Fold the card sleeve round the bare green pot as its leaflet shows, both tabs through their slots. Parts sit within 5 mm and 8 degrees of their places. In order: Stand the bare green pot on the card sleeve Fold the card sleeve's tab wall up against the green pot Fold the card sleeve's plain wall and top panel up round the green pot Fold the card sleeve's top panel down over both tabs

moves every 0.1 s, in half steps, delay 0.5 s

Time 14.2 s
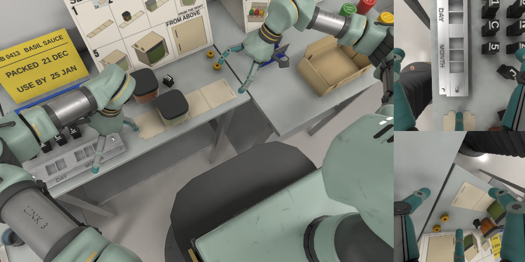C567 R543680377464591480420459456121t500432647i559534647m440534647e627626358 L440684321465592481418480554142t500604631i590448633m411448633e418611279

Rt500505502i498499501m502499501
Rt500528507i485493506m513493506
Rt500555506i468485508m529483509
Rt500574494i459480507m536478508
Rt500572478i470486504m533480503
Rm519489500
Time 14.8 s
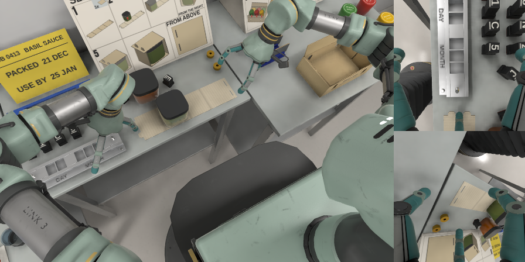C567 R542680377464591480420459456121t500432647i559534647m440534647e627626358 L439684321465592481418480554142t500604631i590448633m411448633e418611279

Rt500525483m508496500
Rt500507494i497498499m502499499
Rt500495504i490492491m511494491
Rt500483511i491492476m507496476
Rt500470516i499495460m500500459
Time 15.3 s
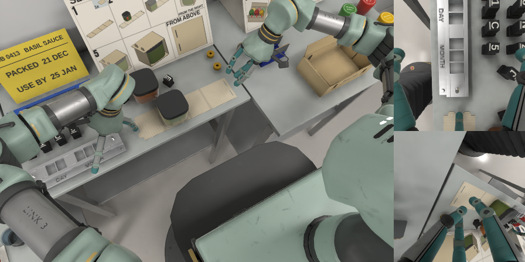C567 R542680377464591480420459456032t500519641i521517656m477513656e627626358 L439684321465592481418480554142t500604631i590448633m411448633e418611279

Rt500474511i508502462m493504464
Rt500480509i507505474m494505475
Rt500490504i503504490m498504492
Rt500497501i502502497m498502496
Rm499501498
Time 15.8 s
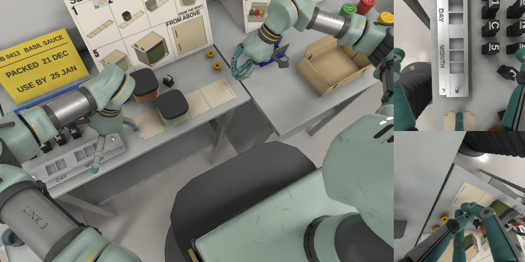C567 R542680377464591480420459456010t500522638i507506640m492504640e627626358 L439684321465592481418480554142t500604631i590448633m411448633e418611279

R498512496 L501500498
R493540495 L503506499
R490562493 L503510499
R491568492 L503512499
R493556493 L501510498
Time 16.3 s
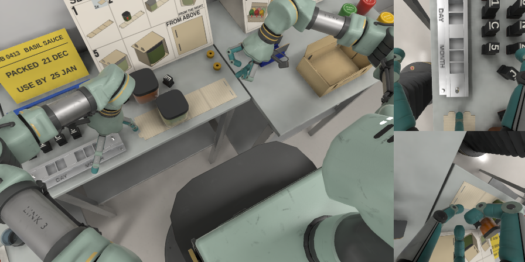C567 R542680377464591480420459456010t500501647i516509610m484509610e627626358 L439684321465592481418480554142t500604631i590448633m411448633e418611279

R496538495 L501506498
R495522494 L504504498
R493510493 L506500499
R493502493 L509500501
L509500501m498499499
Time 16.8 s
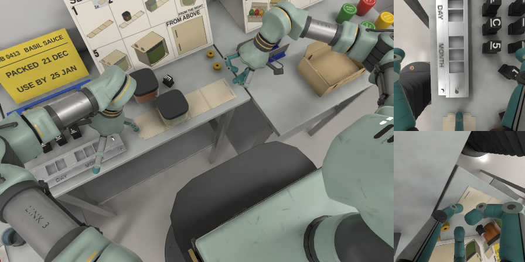C567 R541689376464591480420459456009t500500647i516510609m483510608e626630357 L440686322465592481418480554142t500604631i590448633m411448633e418612279

L508498503
L504496501
L503492499500500500500
L501490498502500497500m496498496
L499486497505500493500m495498496
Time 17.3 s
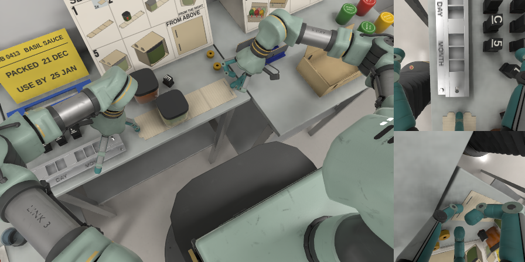C567 R540694375464591480420459456009t500500647i516510609m483510608e625633357 L441687322466592482418480554142t500604631i590448633m411448633e418613280

L498484496505500489500
Rt500499499 L499482497506500487500m494497495
L503480499508500484500m494496495
L507478500510500482500
Rt500501500 L511478502511500481500m494496494
